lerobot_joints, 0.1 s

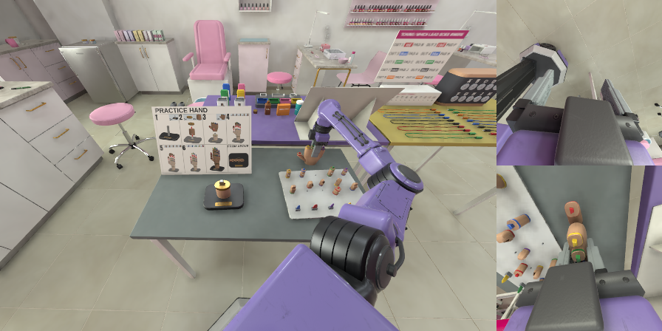R joints 145 103 47 76 -61 -122 -24, 353 -693 72, 0 0 -100, 68 -73 0, 29. L joints 123 113 79 132 34 148 -122, 299 439 158, 0 0 -100, 99 12 0, 94. Torso joints 630. Head -42 45. Camera 111 -55 589, 53 -47 -71, -67 -74 0
{"right_j1.pos": 145.4, "right_j2.pos": 103.2, "right_j3.pos": 47.1, "right_j4.pos": 76.2, "right_j5.pos": -61.4, "right_j6.pos": -122.3, "right_j7.pos": -24.3, "right_grip.pos": 31, "left_j1.pos": 122.5, "left_j2.pos": 112.6, "left_j3.pos": 79.3, "left_j4.pos": 132.1, "left_j5.pos": 34.2, "left_j6.pos": 148.1, "left_j7.pos": -121.9, "left_grip.pos": 100, "t1.pos": 630.2, "pan.pos": -42.0, "tilt.pos": 45.0}

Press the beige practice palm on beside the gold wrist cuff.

{"right_j1.pos": 145.4, "right_j2.pos": 103.1, "right_j3.pos": 47.3, "right_j4.pos": 76.1, "right_j5.pos": -61.2, "right_j6.pos": -122.6, "right_j7.pos": -24.1, "right_grip.pos": 21, "left_j1.pos": 122.5, "left_j2.pos": 112.7, "left_j3.pos": 79.3, "left_j4.pos": 132.0, "left_j5.pos": 34.2, "left_j6.pos": 148.1, "left_j7.pos": -121.9, "left_grip.pos": 100, "t1.pos": 630.3, "pan.pos": -41.9, "tilt.pos": 45.0}
